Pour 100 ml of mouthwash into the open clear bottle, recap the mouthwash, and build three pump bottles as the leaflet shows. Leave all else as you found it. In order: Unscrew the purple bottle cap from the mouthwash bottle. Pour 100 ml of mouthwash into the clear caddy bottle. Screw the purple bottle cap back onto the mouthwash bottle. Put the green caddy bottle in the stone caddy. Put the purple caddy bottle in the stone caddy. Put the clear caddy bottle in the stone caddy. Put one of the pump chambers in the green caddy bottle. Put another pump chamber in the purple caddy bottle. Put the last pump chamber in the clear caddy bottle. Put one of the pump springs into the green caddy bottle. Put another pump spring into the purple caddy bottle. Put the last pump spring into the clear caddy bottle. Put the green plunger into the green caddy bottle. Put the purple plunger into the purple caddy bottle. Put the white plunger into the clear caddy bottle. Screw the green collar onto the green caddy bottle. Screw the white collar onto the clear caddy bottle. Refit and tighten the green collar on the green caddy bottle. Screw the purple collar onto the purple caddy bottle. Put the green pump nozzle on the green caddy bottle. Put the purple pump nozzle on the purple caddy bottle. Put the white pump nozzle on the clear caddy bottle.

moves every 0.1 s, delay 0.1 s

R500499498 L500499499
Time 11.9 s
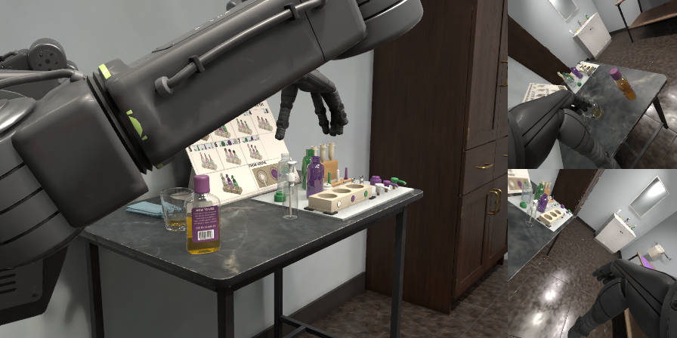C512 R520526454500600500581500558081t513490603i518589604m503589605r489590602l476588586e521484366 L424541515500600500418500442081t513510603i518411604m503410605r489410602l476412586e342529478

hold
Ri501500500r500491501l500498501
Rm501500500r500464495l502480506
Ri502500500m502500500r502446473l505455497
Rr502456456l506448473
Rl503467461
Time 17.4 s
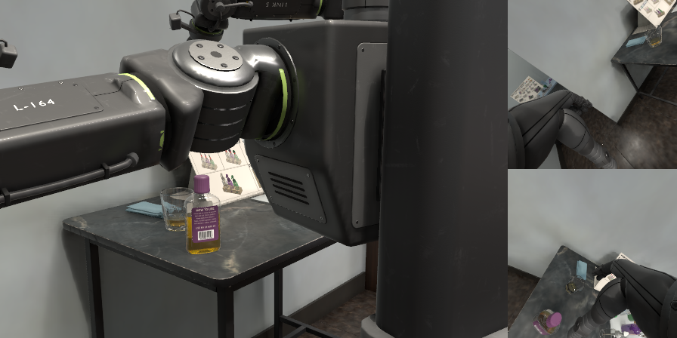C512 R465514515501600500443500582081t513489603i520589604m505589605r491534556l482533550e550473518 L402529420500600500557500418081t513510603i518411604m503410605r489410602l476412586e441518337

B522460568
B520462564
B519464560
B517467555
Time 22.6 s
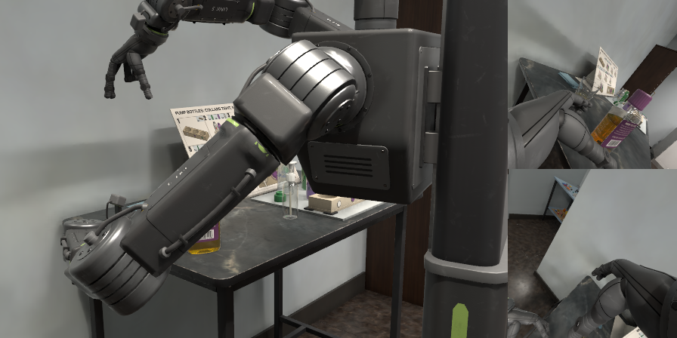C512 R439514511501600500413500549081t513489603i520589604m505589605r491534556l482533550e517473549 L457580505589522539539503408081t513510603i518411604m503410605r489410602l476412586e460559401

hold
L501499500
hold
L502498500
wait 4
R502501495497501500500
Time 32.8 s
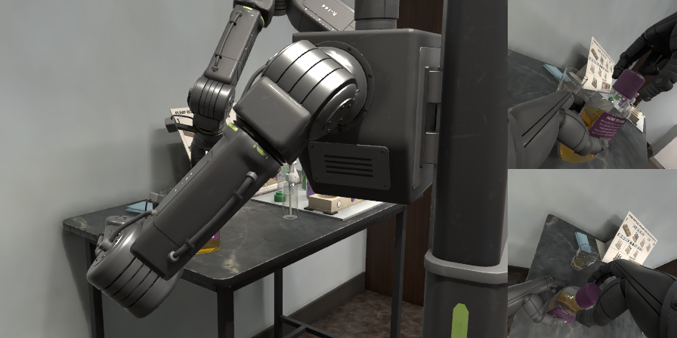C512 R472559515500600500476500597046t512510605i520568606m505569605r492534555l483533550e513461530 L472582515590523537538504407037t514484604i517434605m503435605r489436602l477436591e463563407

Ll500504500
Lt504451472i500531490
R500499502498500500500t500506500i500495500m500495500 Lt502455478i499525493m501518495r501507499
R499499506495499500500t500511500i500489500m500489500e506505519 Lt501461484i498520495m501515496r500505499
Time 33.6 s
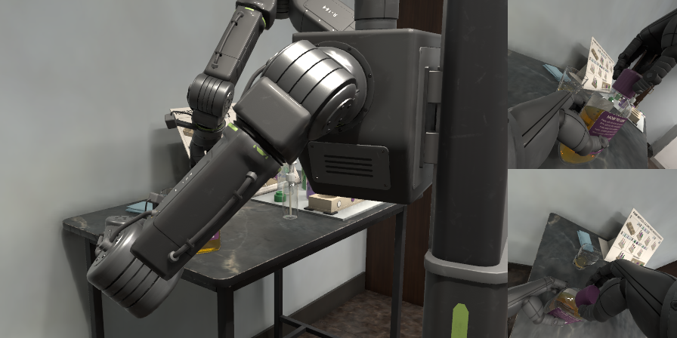C512 R472559517501600494475506597029t512518605i520559605m505560605r492534555l483533550e515463536 L472582515590523538538503407038t514485605i518434605m503435606r489436602l477438592e463563407

Rt506545475i497477491m499478490r500500497 Lt496481495i500510498m500511497r500504499
Rt505541478i497479492m499480491l500500498 Lt498467489i500518496m501515496r500506499l501501500
Rt504538481r500500498l501500498 Lt502452475i499528491m501520493r501508498l501502500
Rt505542477i498477491m500477490r500500498 Lt503448470i499531490m501521492r501509498
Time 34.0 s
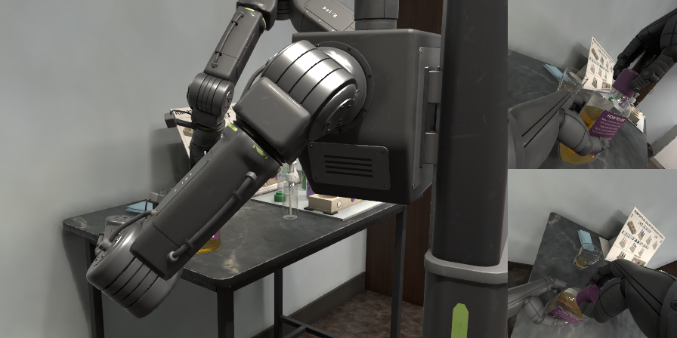C512 R472559517501600493476507597024t513522604i520557605m503559604r492534552l482533548e515463537 L472582515590523537538503407038t515485604i518434605m503436606r489437602l477438592e463563407

R501499500500495500500t506545471i497475489m501475487r500500498l500500498e501503507 Lm501522492
R501499500500486501500t505541477i496479492m503478490r500500498l500500498e505505515 Ll500502500
R501499500500477501500t506537482i495487495m505479491r500500498e510510526 Lt502450472i501530490
R502499500500472502500t505537481i496485494m501478490r500500498l500501498 Lt500455478i501526493m500519494r501507499
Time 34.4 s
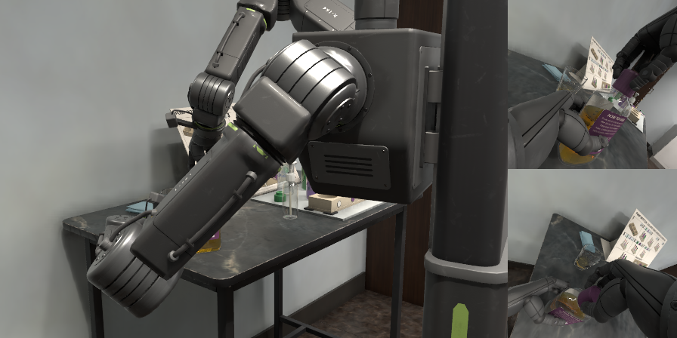C512 R471559517501600494468506594022t513522604i521554604m504560605r492533550l482533545e516464540 L472582515590523537538503407037t515484605i516434605m504436606r490437602l477439592e463563407

R502500500500469502500m499480491r500501498 Lt498462484i501521495m500516495r500506499
R502500500500469502500t502533485i498487495m500481492e517506524 Lt495469489i501517497m500514496r500505499l500501500
R502500499500468502500t499528488i498489496m502484493l500501499e519512530 Lt494476493i501513498m500512497r500504499
R502499499500468502500t495526489m501485494r500501499e521516533 Lt493479495i501511499m500511498
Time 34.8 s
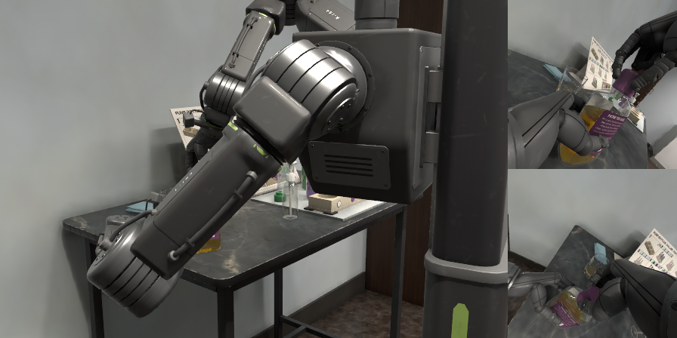C512 R472559517501600494439506579021t518523604i520555605m503558605r492534548l482534544e521466548 L472582515590523538538503408038t514485605i517434605m503436606r489437602l477439592e463563407

R501499500500473502500t493527489i498488496 Lt492481496i501509499m501510498r501503500l501500500
Rt493534484i499484494m501483493r499501499e513511520 Lt493478494i500511498m501511497
R501499500500491501500t493538480i499481492m501481491r499501500 Lt495468489i500515497m501513496r501503500l500501500
Rt491538479 Lt499455480i499523494m501517495r500506499l499502500
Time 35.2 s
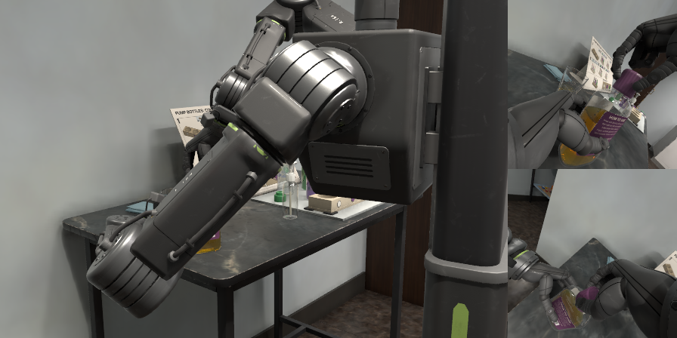C512 R472559517501600494421505561020t522524603i520555604m503557604r492535547l482535543e526470555 L472582516590523538538503408039t514487605i518435605m503436606r490438602l478439592e463563407

Rt490536480i497482493r500501500 Lt502448471i499528491m501520493r500507498
Rt487533483i497485494m501483492 Lt502447469i499530490r500508498l500503500
R501500500500498500500t489523490i499495499m500484494r500501499l500501499 Lt501449471m500522492
R502500500499494500500t502501501i500497500m499496500r500501498e506508510 Lt499452474i501529491m500521492r501506499
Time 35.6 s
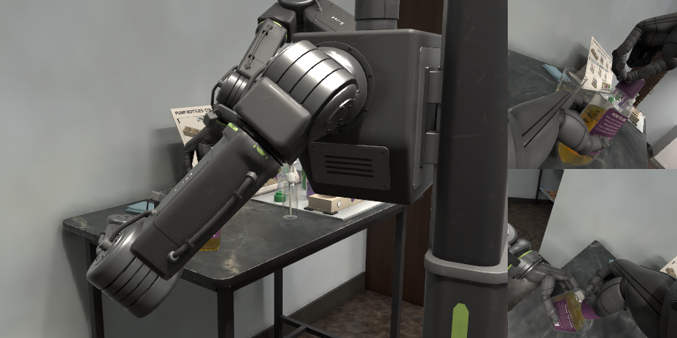C512 R472559517501600494419504559000t512544596i519545601m506549601r491536547l482535543e526470556 L473582516590523538538504407037t515485605i515434605m504436606r490438602l477440592e463563407

R502501500499488501500t502494505i500500502m499499502e511514518 L498503498500500499500t496457480i502525493m500518494
R502501500499484501500t501490506i500502502m500500502e515520523 Lt494464486i502520496m501516495r501504500
R502501500500483501500i500500501r500500501l500499500e516522524 Lt491472490i501515497m501514496r500503500l500502500
R502501500500487501500t499492504m500500501r500499502l501499501 Lt491480494i501510498m501511497r500502500l500501500
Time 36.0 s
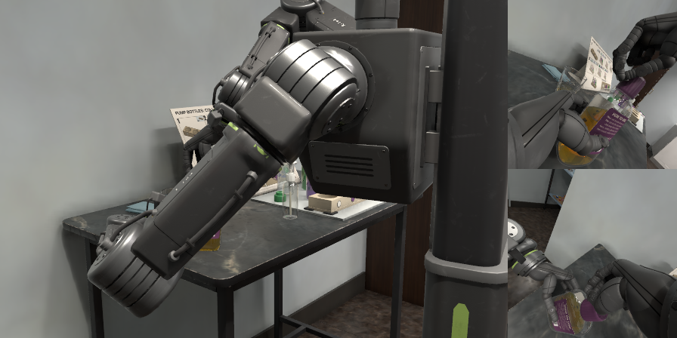C512 R471559517501600494413504548000t514540600i520548604m505549603r492537546l481536542e529475561 L473582516590523537538504407038t515485605i518434605m503436606r490437602l477440592e463563408

Rt498486504i500504501m500504502r500497507l501498506 Lt492484496i500508499m500510498
Rt496482504i500507501m500506502r500498506 Lt493485497i500507499r500501500
Rt495481503m500505501l500499504 Lt494474494i499512498m500512497r500502500l500501500
R502501500t494484502r500500502 Lt498459484i499521495m500516494r500504499l500502500
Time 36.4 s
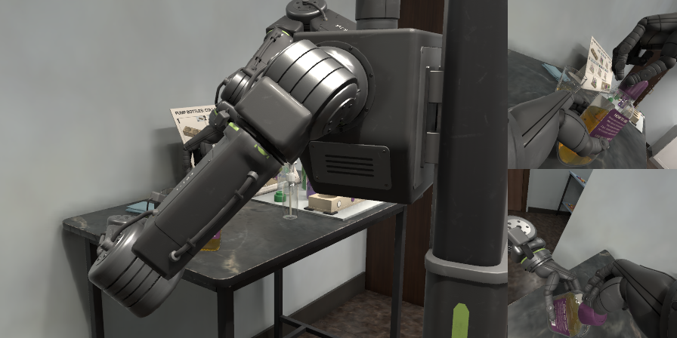C512 R471559517501600494409503541011t516529604i520553605m505553605r492534552l482534547e531477564 L473582516590522537538503407040t514487605i519434605m504437606r490437602l478440592e463563408

Rt494487501r500500502l500500501 Lt503446470i498530490m500521492r500507498
Rt494486500i500504500m500504500 Lt504446468m500522491r500508498l500503500
Rt494481499i500509500m500509500r500500502l500500501 Li498530490r500507499
R502501501500503500500t494475497i500513500m500514500l500500501 Lt502449472i499528491m500521492
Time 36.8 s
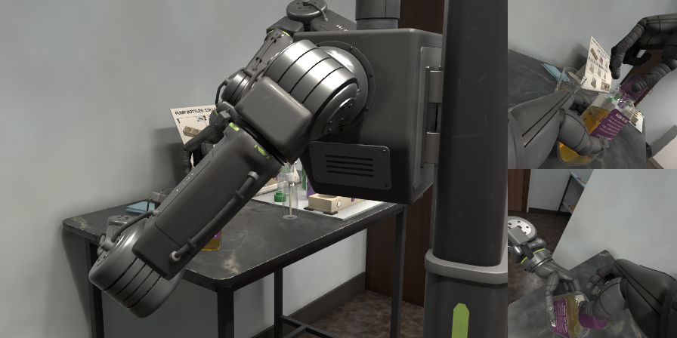C512 R472559517501600494409503541025t514519605i520557606m505556605r492534554l482534548e531477564 L473582516590522538538503407037t514485605i518435605m504436606r490438602l478440592e463563407

R501500500500510499500t496481497 Lt500454478i500525493m500519493r500506499l501502500
R501499500500524498500t501499500m500506500 Lt498461484i501521495m500517494r500505499
R501499499500542497500t503509502e468487470 Lt496468489i500516497m500514495r500504499
R501500499500557496500t503511502e458470447 Lt494476494i500511499m500512497r501503499l501500500
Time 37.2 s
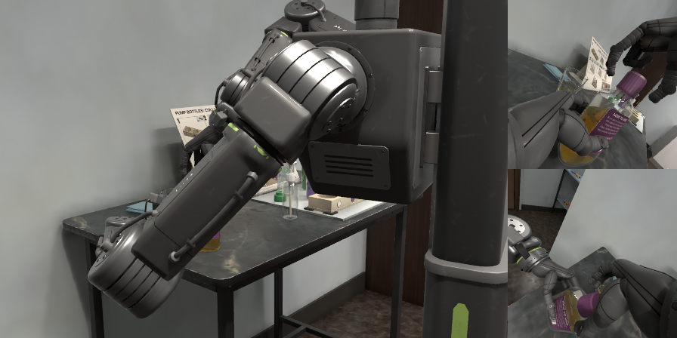C512 R472559517501600493416505554055t510500603i520568606m505569605r492534555l482534549e527477561 L472582515590522538538503407038t513486605i518435605m504437606r489438602l478441592e463563407

R500499499501566496500e456466437 Lt494483496i500507499m500509497r501502500
R500498499502558497500t501503500 Lt496486498i500505500m500508498r500501500l500499500
R501498499502538498500 L501500500l500498500
Lt502473494i500509499m500511497r500503499
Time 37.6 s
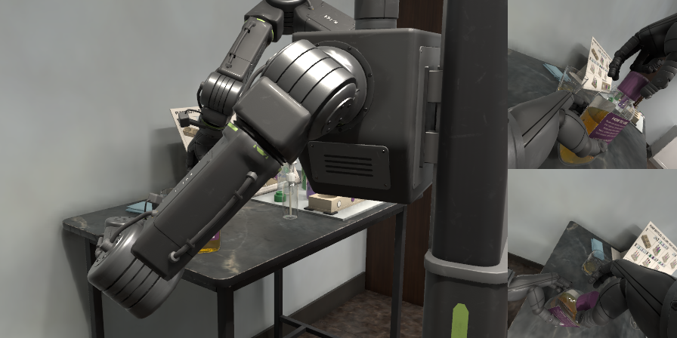C512 R472559517501600493466507594047t512509605i520568606m505569605r492534555l482534549e516469545 L472582515590522537538503407040t510489605i518436606m504437606r490437603l478439592e463563407

Lt505456483i499518495m500515495r501505499l499500500
Lt509444468i499528490m500520492r501508498l499501500
Lt509444468m500521492l499502500
Rt500502500i500497500m500497500l501499501
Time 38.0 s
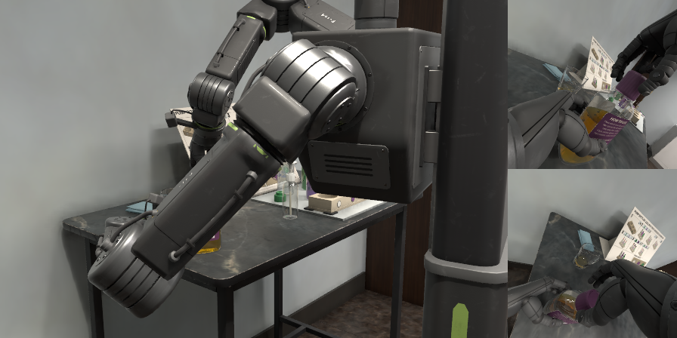C512 R472559517501600493475507597046t512510605i520568606m505569605r492534555l482534549e515469544 L472583515590522537538503407038t510487605i519436605m503437606r490437602l477438592e463563407

R504499497502500502500t500508500i500495500m500495500e498494491 Lt508449473i498525492m501520493
R508499496504500504500t500510500m500495500e497490485 Lt507454480i498521494m501518494r500506498l500502500
R508499496504500504500t500504500i500494500m500495500e497490485 Lt506461486i498517496m501516495r500505499
Rt500504500i500494500m500495500e498495491 Lt504469491i498513498m500513496r500504499
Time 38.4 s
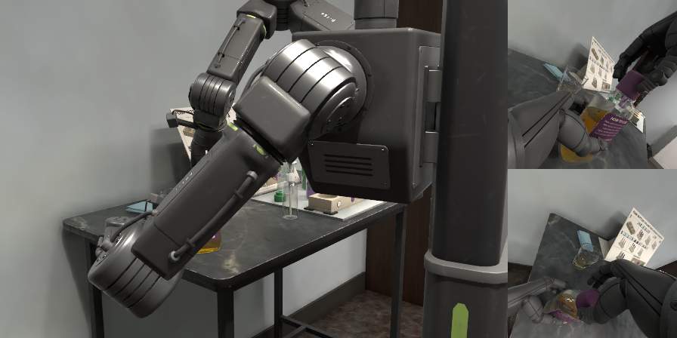C512 R473559516499600496475504597034t513517605i520564606m505564605r492534555l482533550e515466540 L472583515590522537538503407038t511487605i519436605m504437606r490437602l477439592e463563407

Rt500506499i500496499m500496499 Lt502478495i499508499m500511497r500502500l500501500
R502500500501499501500t502524493i499489497m500489496r500500498l500500498 Lt502484497i500505499m500509497
R501500500501489501500t504533487i498484495m499484494 Lt502487498i500504499m500508498r500501500
R501500499501477501500t503530488r500500497 Lt502485498l500500499
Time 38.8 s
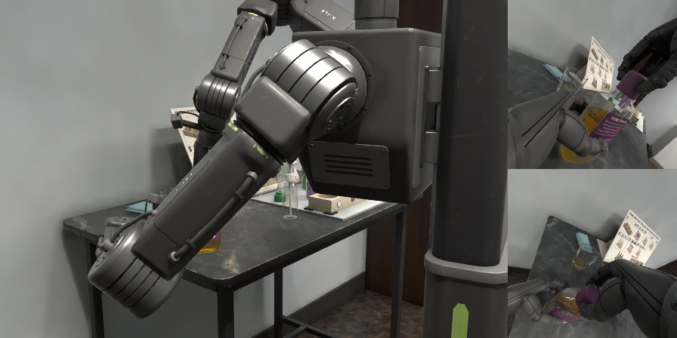C512 R473559516497600497474502597026t513521604i520559605m505561605r492534554l482533549e515465540 L472582515590522538538504407039t512488605i518435605m504437606r490437602l477440592e463563407

R501499499501468501500i498484495m499483493l501500498 Lt503473494i499510499m500511497r500503499l500501500
R502499499501466501500t500525490i499485496m500485494r500500498 Lt505457483i499520495m500516495r500505499l500502500
R502499499501475501500t497520493i499489497m501489496r500500498l501500498 Lt508444468i499529490m500521492r500507498l500503500
Rt493514496i500492499m502493498r500500498l500500498 Lt508444467
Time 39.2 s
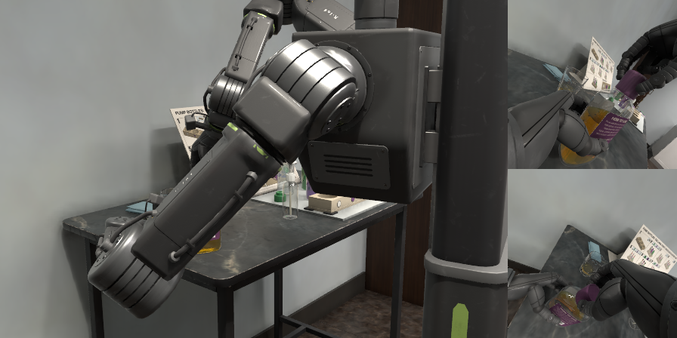C512 R473559516497600497445500584024t519522604i519559605m503559604r492534552l483533547e519465544 L472582515590522538538504408038t512487605i518436605m504437606r490438602l477441592e464563407

R501499499500494500500t490510497i500494499m502495499r500500498 Ll500503500
R501499499t490506498i500495499m502496499r500500498l500500498 Lt507448472i500525492m501519493r501506499
Rt491505499i500496499m501497499r500501498l500501498 Lt506453479i500521495m501517495r501504499
Rt493503499m501498499l500501499 Lt505460485i500517496m501514495r501503500
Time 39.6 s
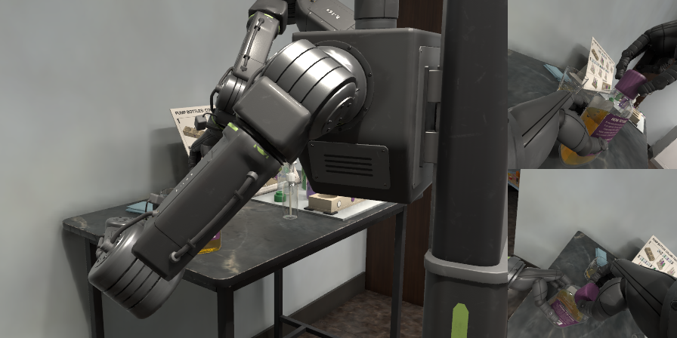C512 R474559516497600498439500579027t516521604i520561605m505560605r492534549l482533545e520464545 L472583515590522538538504408038t512487605i518436605m503438605r490439602l477442592e464563407

Rt498502500i500498500m500499500r500501500 Lt504468491i499512498m501512497r500502500l500502500
Rt502501500i500499500m499500500r500499501l500499501 Lt502477495i500508499m500510497r500501500l500501500
Rt502500500i500501500m500501500r500499501 Lt501485498i500503500m500508498
Rt502499500i500501500m500502500 Lt501488498i500502500m500507498r500501500
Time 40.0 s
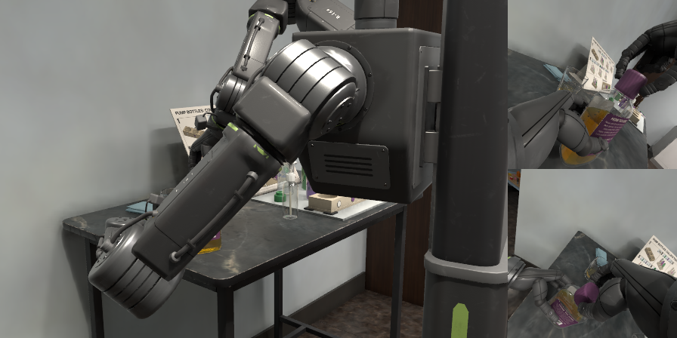C512 R474559516497600497439500579029t516520605i520562606m504560605r492534549l482533544e520464545 L472583515590522538538504408039t512488605i518436605m503437606r490438602l477441592e464563407

Rt501498500i500502500m500502500 Lt501489499
Rt500497500i500502500m500503500 Lt502480496i500506499m500508498
Rt498491500i500507500m500507500r500500502l500500501 Lt504463488i500514497m500512496r500503499l501501499
Rt497492500i500505500m501507500r500500503l501499502 Lt507448474i499524493m501517494r500506499l501502499
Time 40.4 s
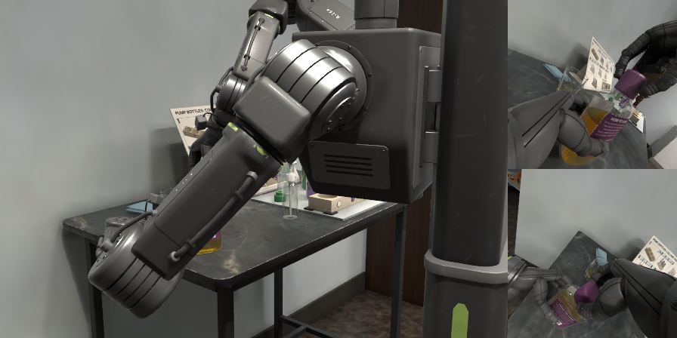C512 R474559516497600497439500579034t517518605i520564606m504563605r492534549l482533545e520464545 L472583515590522538538503407039t512488605i518436605m503437606r490438602l477441592e464563407

Rt497494500l500500503 Lt508444467i499529490m501520492r500507498l501503499
R501500500m501501500 Lm501521492
Rt498499500r500500502l500500502 Lt506447469
Lt504451475i501526492m501519493r501505499l501502500
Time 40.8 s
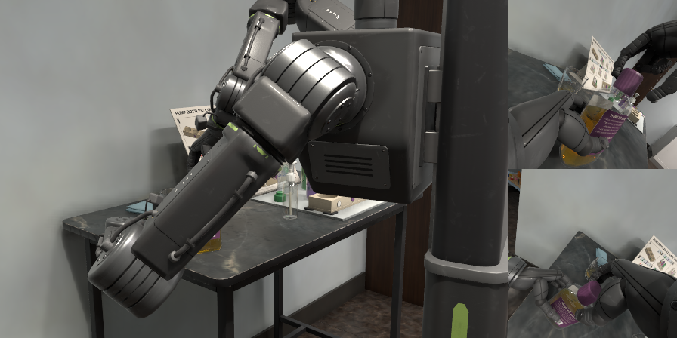C512 R474559516497600497439500579046t514510605i520569606m505570605r492534552l482532548e520464545 L472583515590522538538503407037t514486605i516436605m503437606r489439602l477442591e463563407

Rl500500501 Lt502457481i501522494m501517494r501504499l501501500
Rm500499500r500500502l500500501 Lt501464487i501517496m501514495r501503500
Lt499472493i500512498m501512497r500502500l501500500
Rl500501501 Lt498481496i500507499m501509497r500501500
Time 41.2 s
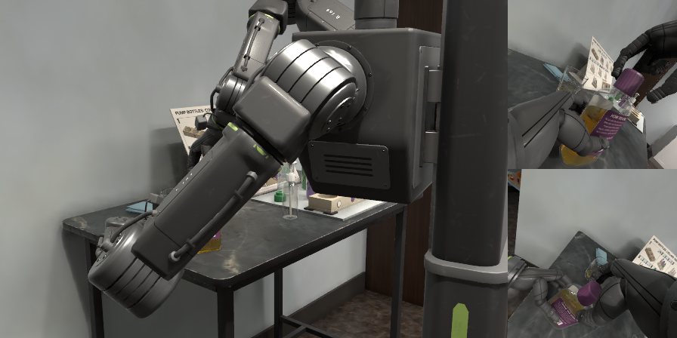C512 R474559516497600497439500579046t513510605i520569606m506569605r492534555l482532549e520465545 L472583515590522538538503407038t514487605i518435605m503437606r490439602l477442591e463563407

Lt497486498i500505500m501508498r500501500l500499500
Lt498488498i500503500m500507498
R500499500t500503500i500497500m500497500 Lt499481496i500506499m500509498
R499499502498500498500t500508500i500492500m500491500 Lt502465489i500514497m500512496r500503499
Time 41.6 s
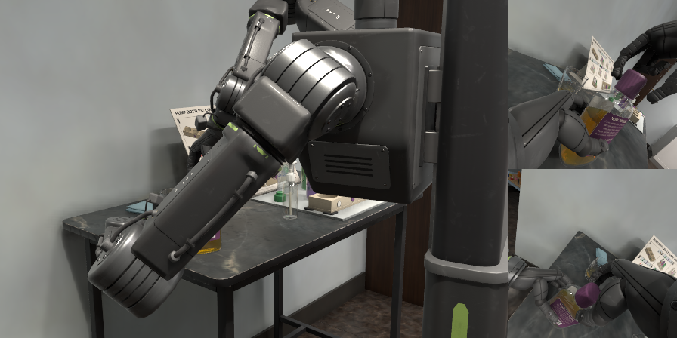C512 R474559516497600497439500579046t513510605i520569606m506569605r492534555l482533550e520465545 L472582515590522538538503407040t512489605i518435606m503437606r489438602l477441592e463563407

R497499503497500497500t500512500i500488500m500488500e504499503 Lt506450477i500524493m501518494r500506499l500502500
R497499503497499497500t500511500i500489500m500489500 Lt508444468i499529490m501521492r501508498
R499499502t501513497i499493498m500494498r500500499 Ll501503500
Rt503532487i498485495m499486493r500500498l500500498 Lt507447470i499528491
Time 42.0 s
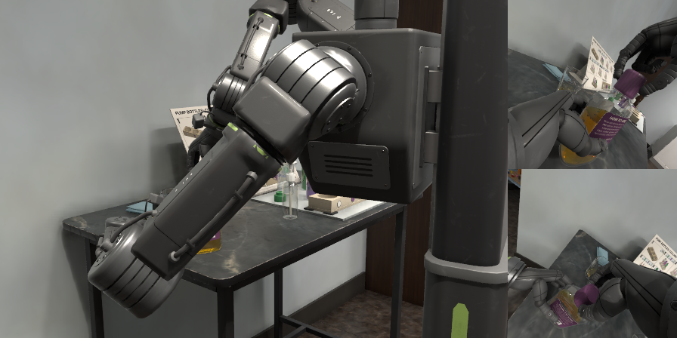C512 R473559517500600495438504579028t513518605i521559606m506559606r492534555l482533550e521464546 L472582515590522538538503407038t512486605i516436605m503437606r490438602l477441592e463563407

Rt507547472i497476490m499477487r500500497l501500498 Lt506451476i502525493m501519493r500507499
Rt508547469i496473488m499474486 Lt504457482i502521495m501517494r500505499
Rt508545472i495471488m501474487r500500498l501501498 Lt502464488i501517497m501515496r500504499l500501500
Rt506538479i492475490m505480491r500500498 Lt499473493i500512498m501512497r500503499
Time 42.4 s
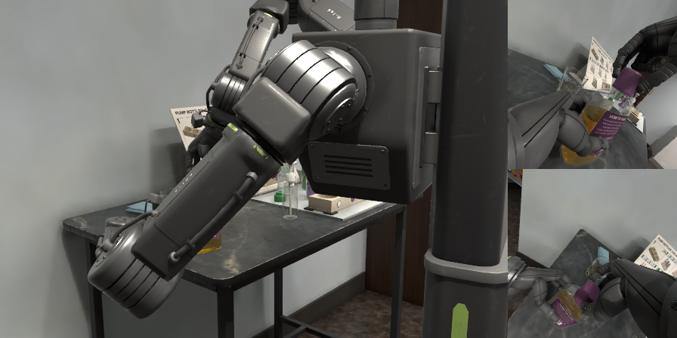C512 R473559517500600494438505578021t512524603i527558605m500556604r492534553l483533548e521464546 L472583515590522538538503407038t514486605i518435605m503437606r489438602l477442592e463563407

R501499500500499500500t504532485i490479492m503483493r500500498l500500498 Lt498481496i500507499m501510497r500502500
R501499499500491500500t503527489i493481494m502485494r499500498l500500498e505504509 Lt497486497i500505499m500509497r500501500l501500500
R501499499500481501500t503523492i494483495m503487495r499500498e512512523 Lt497488498i500504499m500508498
R501499499500474502500t501519494i496484495m502490496r500500498l500500498e518521535 Lt498479496i500508499m500509497r501502499
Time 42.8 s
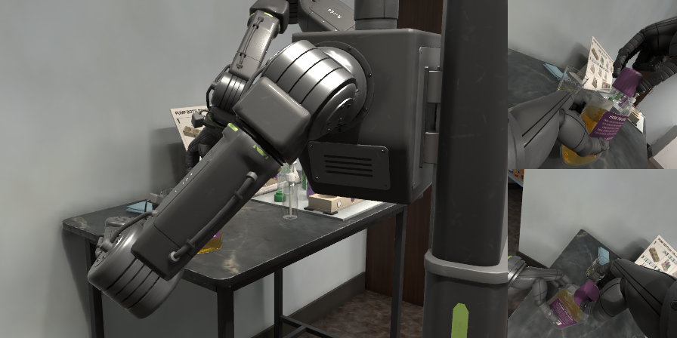C512 R473559517501600495434505575024t514522604i522560606m503557605r492534550l482534545e522465548 L472582515590522538538503407039t513488605i518435605m503437606r489438603l477441592e463563407

R501499500500470502500t499516495i496486496m502493497r500501498e523529542 Lt501463488i500516497m501513496r501504499l499501500
R501499500499469502500t497522493i497483496m502491497l500501498e526529540 Lt505448474i500525493m501518493r501506499l499502500
R502499500499469502500t497533486i496478493m501487495e528528537 Lt507444468i499528491m501520493r500506499l500503500
R502500500499468503500t499544475i496471488m501482491r500501499e529525532 Lr500507498
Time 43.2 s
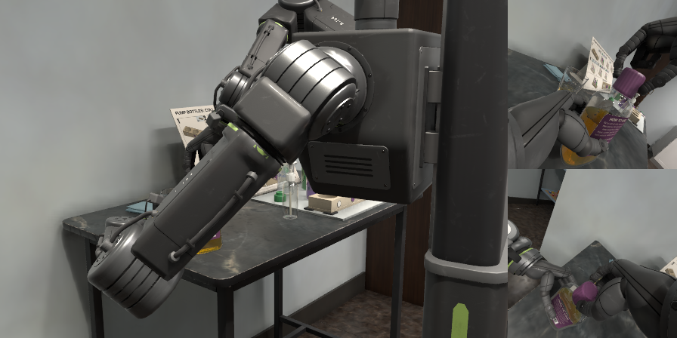C512 R473559517501600495414504551024t519521604i521561606m504554604r492534548l482534543e529474561 L472582515590523538538503408038t512487605i518437605m504438605r490439602l477442592e463563407

R502500499500470503500t497543474i496469487m501482490e527524528 Lt506446470
R501500499500478502500t494543475i497468487m501481491r500501499 Lt505450476i500523494m500518494r500506499
R501499499499487501500t488537481i497472489m500486494 Lt504456482i501518496m500515495r500504499l500501500
R501499498t483535484i497476492m499490496r499501499 Lt503463488i501513498m500512497r500502500
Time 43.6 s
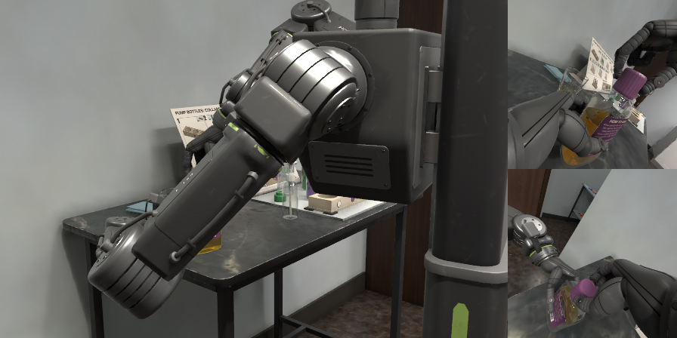C512 R473559517500600495403501524021t527523604i520561606m505552604r492535547l482535543e536479567 L472582515589523539539504408038t512488605i517437605m503438605r489439602l477442592e464563407

Rt480529487i498479494m501494497l500501499 Lt501471493i500508499m500510498l501500500
Rt481521493i498484496m502497499r500501498 Lt500480496i500504499m500508498r500501500
Rt484512497i499488498m502500500l500501498 Lt499484497i500503499m500507498
R501500498500496500500t493503499i499491498m501503501r500501499 Lt499488498i500501500m501506499
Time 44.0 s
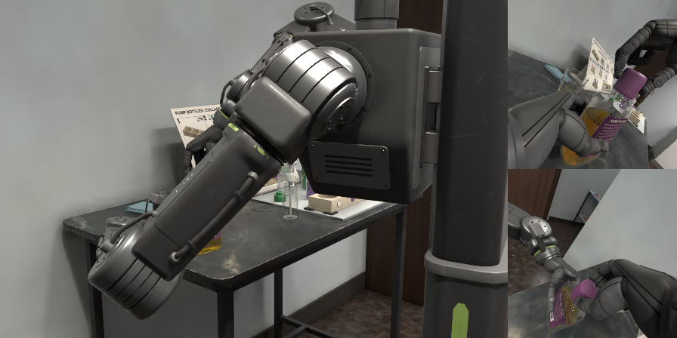C512 R473559517500600495402501521019t511525604i521561606m505551604r491536546l482536542e537480568 L472582515590522539539504408039t511489605i518437605m503438605r489439602l478442592e464563407

R501500499500491500500t506495502i499495499m500506502r500500502l501499502e506505505 Lt501480497i500503500m500507499l499500500
R501500499500486501500m500504501r500498505l501498505e511510509 Lt504464490i499510498m500510497r501502500
R501500499499483501500t508502500i499494499m500499500r500498506l501498505e513512510 Lt507449477i499520494m500515494r501505499l499502499
R501500499500485501500t507509498i499492498m500496498r500499503 Lt510442467i499525492m501518493r501507498l500503499
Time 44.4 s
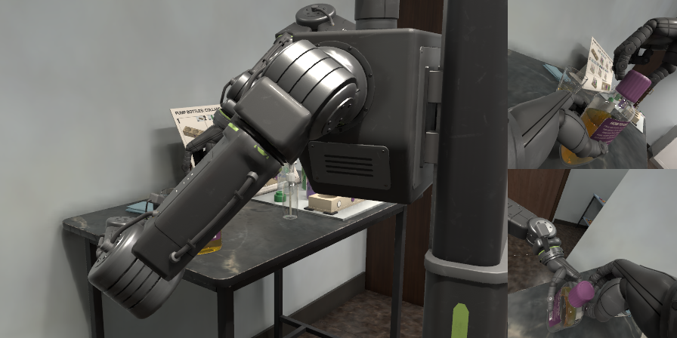C512 R473559517500600495401501511022t510522604i520558606m505556605r492535549l482534544e539482570 L472582515590523538538504408039t510489605i518438605m503438605r490438602l477441592e463563407

R501499499500490501500t506514496i499490497m500494497r500501499l500500499
Rt505516495i498488496m500494497r500500498 Lt510444468
Rt505520494i498485496m499494498r500500498 Lt509448474i499520494m500516494r500505499
Rt505524491i498482495m499493498r500501498l500501499 Lt508454481i499516496m499514495r500504499
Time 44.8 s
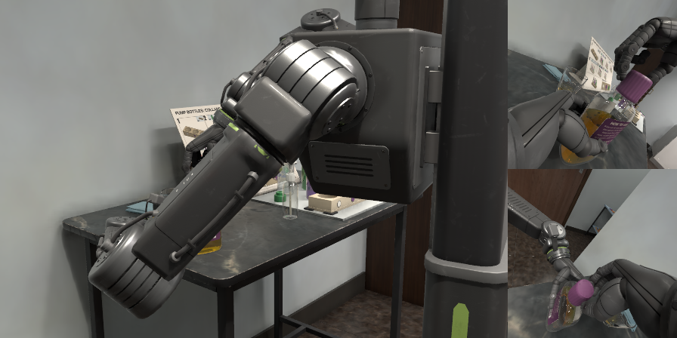C512 R473559517500600495400500500016t512525604i520558605m505549602r492535549l482534544e541483571 L472582515590523538538504407038t511489605i518439605m504439605r490439602l478441591e464563407

Rt506525489i498480493m499494497l500501499 Lt506461487i499511498m499512497r499503500l500502500
R501500499t504517494i498485496m500498499r500500499 Lt505469492i499507499m499510497r499502500
Rt501505499i499494499m500502501r500499500l500499500 Lt505478496i500502500m500507498r500501500l500501500
Rt500498501i499500500m500505502r500499501l500499501 Lt505484498i499500500m500506498
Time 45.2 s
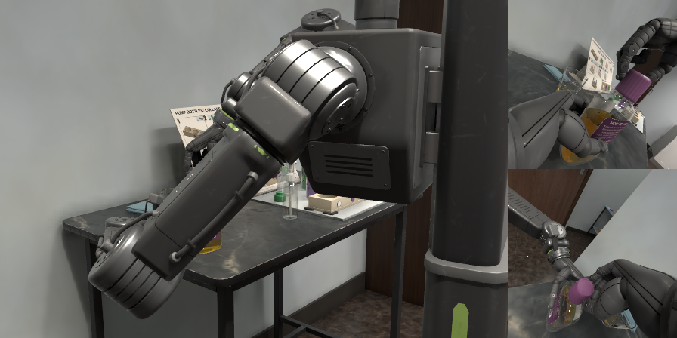C512 R473559517500600495400500500011t511527603i520560606m504543600r492536548l482535543e541483571 L472582515590523538538504408039t511489605i518437605m503438605r489438602l478441592e464563407

Rt501497500i500501499m500505501 Lt505487499m500506499l499500500
R500500499t501497500i500501500m500504501 Lt505480497i500503500m500507499
Rt501497500i500502500m500504501 Lt506466491i500510498m500510497r500502499l500501500
Rt501494500i500505500m501509502r500500501l501500501 Lt508451479i500520495m500515495r500505499l500502500
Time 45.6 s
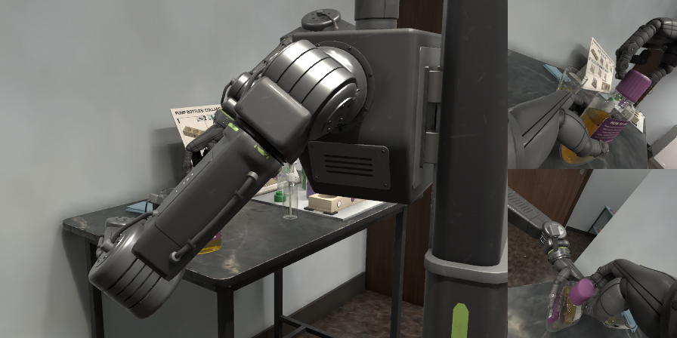C512 R473559517500600495400500500019t510523604i520562606m504548602r492535549l482534544e541483571 L472582515590523538538504407040t512489605i517437605m503438606r490438602l477440592e464563407

Rt502486500i500510499m501520502r500500502l501499502 Lt509443467i499527491m500519493r500507498l500503500
Ri500508499m501523502l501498503 Lm501520493
Rt501492500i500503499m501521501r500498503 Lt508446469i500526491l501504500
Ri500499500m501509501r500498503l500500501 Lt504451475i502525492m502518493r500505499
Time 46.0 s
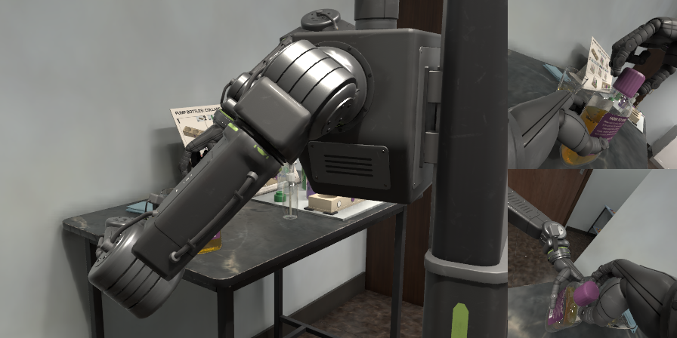C512 R473559517500600494400500500046t512511604i520571605m505569604r492535551l482532547e541483571 L472583515590523538538504407037t516486605i515436605m503437606r489439602l477442592e463563407

R501499500t500500501m500498501l500500501 Lt500459482i502522494m501517494r500504500l501501500
R501499500500501500500m500493501r500500502l500500501 Lt497466488i501517496m500515495r500503500
R501499500500507499500 Lt495474493i500513498m500512496r501502500
R501499499500516499500l500500501 Lt494483497i501508499m500510497l501500500
